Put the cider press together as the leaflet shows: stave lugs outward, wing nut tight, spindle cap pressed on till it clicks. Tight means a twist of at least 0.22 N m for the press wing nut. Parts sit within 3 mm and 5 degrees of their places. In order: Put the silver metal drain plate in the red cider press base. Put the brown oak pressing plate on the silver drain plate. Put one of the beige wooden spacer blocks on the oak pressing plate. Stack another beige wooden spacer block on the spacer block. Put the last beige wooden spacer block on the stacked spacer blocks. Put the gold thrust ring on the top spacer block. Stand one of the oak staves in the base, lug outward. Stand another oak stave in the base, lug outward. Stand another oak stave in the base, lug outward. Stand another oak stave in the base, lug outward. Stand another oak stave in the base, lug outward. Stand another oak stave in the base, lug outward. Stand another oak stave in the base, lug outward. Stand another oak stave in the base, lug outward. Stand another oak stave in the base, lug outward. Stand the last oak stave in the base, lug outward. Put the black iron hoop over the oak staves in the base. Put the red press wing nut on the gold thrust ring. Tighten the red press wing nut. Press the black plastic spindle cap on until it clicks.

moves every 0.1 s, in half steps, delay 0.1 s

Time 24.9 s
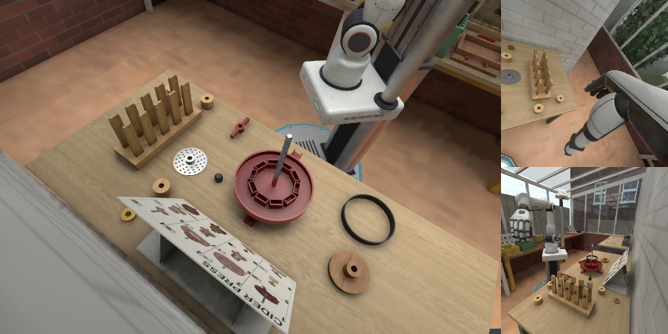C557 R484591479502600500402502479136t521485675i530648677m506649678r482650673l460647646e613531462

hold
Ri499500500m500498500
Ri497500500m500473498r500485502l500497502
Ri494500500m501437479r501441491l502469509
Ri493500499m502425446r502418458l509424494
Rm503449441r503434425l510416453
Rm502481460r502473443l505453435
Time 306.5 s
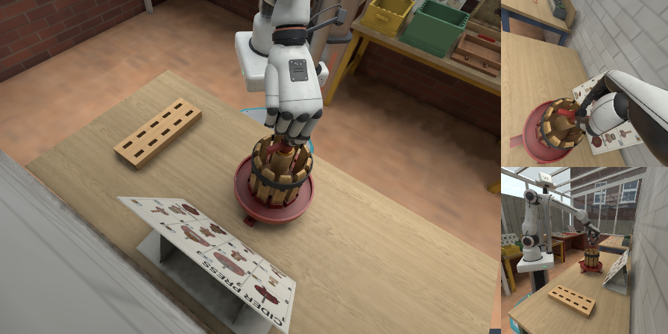C557 R531612350501600502520502402012t521542677i522587678m510564589r485561580l469559572e529524479

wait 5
Rt501509498i501492498
R501496503t500499500i500499500
Ri500501500
Rt500499500i500501500
Rt501498500i500502500
Ri500502500
Rt500492500i499509500m500499506r500497504l500499502
Rt499490500i499512500r501496505l501497508
Rt500493500m499499510r500498509l500499506
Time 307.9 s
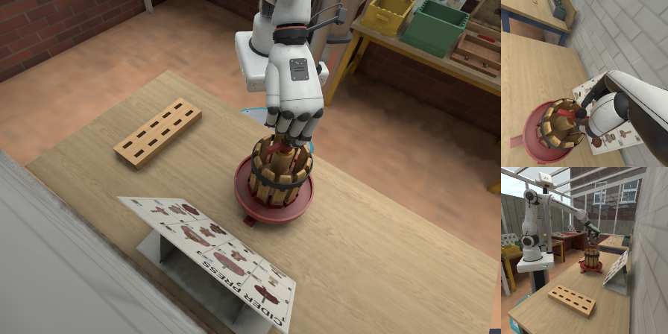C557 R532612350501600502520502402025t521533677i521597678m510563593r486558583l469557576e529524479

Ri500505500m499499506r500500506l500499503
Rm500500503r500500503l500500502
Rm500500503r500500503l501500502
Rm500500503r500500503l501500502
Rm500500503r500500503l501500502
Rm500500503r500500503l500500502
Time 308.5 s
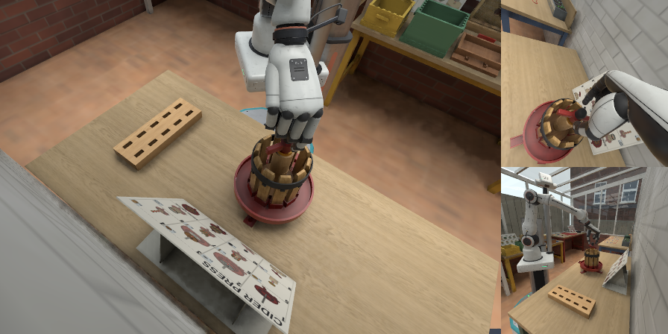C557 R532612350501600502520502402030t522530677i521603678m509562601r486558591l469557581e529524479

Rm500500503l500500502
R498488503m500500503l501499502
R498466503l501499501
R499446506
R501434514
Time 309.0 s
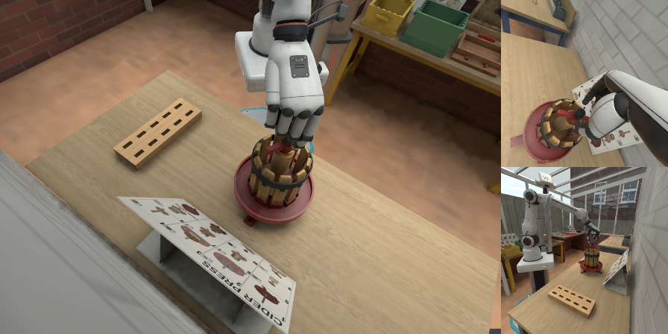C557 R531608350501600502520502402030t522530677i521603678m509561605r486558594l470556584e530523481

R501428526t500495500i500504500
R502426540
R504422549
R503424550502498501500t500499500
R503436543
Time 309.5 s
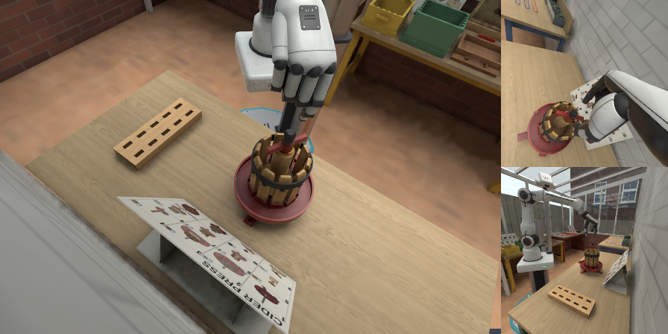C557 R532590358501600501520501402036t521526677i521606679m509561606r486558594l470556584e530522491

R502456532
R501472519
R499488509
hold
hold
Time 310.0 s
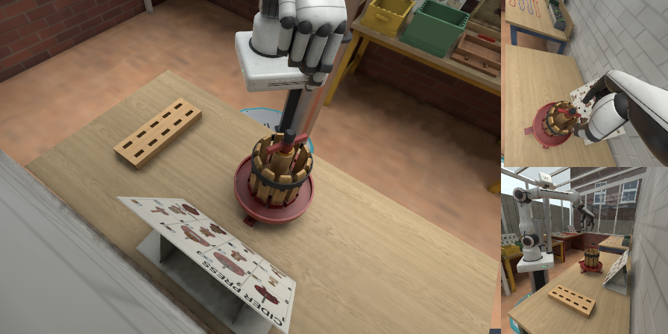C557 R533579365500600502521502402037t522526677i521607679m509561606r486558594l470556584e531522498

hold
hold
hold
hold
hold
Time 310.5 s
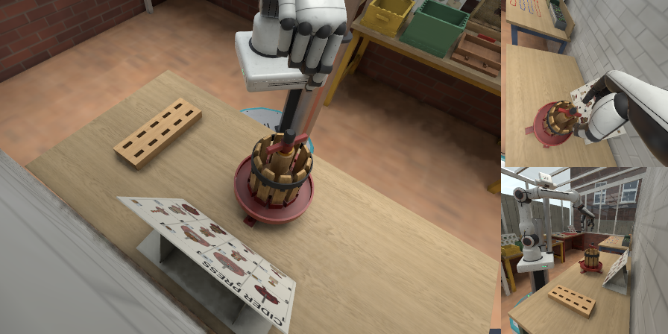C557 R533580365500600502521502402037t522526677i521607679m509561606r486558594l470556584e531522498

hold
hold
hold
hold
hold
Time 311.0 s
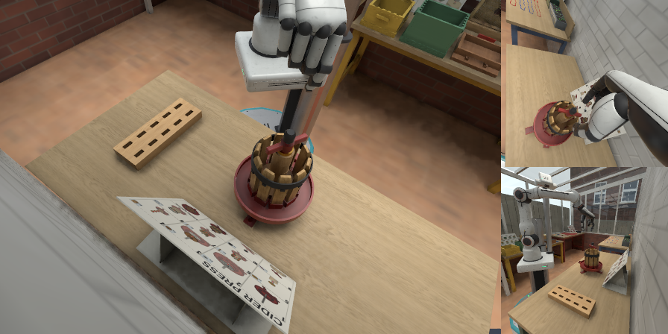C557 R533580365500600502521502402037t522526677i521607679m509561606r486558594l470556584e531522498

done
